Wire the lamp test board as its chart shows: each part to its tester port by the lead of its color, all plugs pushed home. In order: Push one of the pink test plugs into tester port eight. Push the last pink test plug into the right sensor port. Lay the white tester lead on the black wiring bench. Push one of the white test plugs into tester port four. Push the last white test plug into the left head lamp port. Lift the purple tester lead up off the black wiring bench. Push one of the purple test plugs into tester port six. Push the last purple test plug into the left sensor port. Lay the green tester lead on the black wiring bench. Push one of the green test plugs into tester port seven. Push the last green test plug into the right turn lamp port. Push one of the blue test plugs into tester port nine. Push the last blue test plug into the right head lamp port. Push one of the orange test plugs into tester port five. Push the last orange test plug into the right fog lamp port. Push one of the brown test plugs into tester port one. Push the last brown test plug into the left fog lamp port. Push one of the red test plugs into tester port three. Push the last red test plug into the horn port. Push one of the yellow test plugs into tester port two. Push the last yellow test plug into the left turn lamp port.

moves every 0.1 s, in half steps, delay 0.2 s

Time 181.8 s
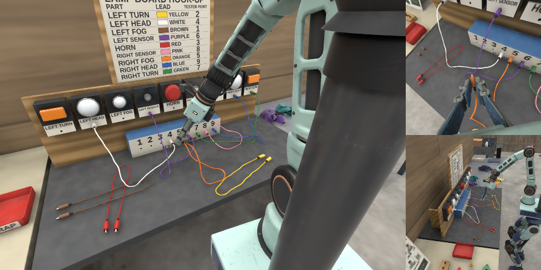C531 R480595410454587517535500594012e540480336

R592488597502544499500
R588488596501546497500
R587488595501546497500
R587488595502542499500
R585486600502538499500
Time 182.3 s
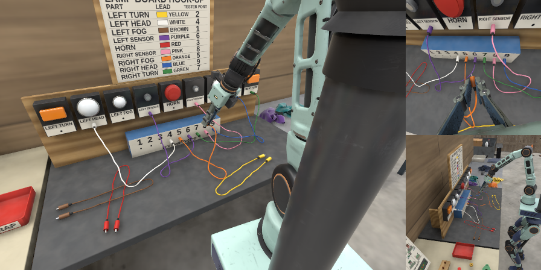C531 R505591437465587534571501571012e543481341

R579484606502532499500
R554486614502522499500
R527490618502516499500
R497496607502510499500
R473500584
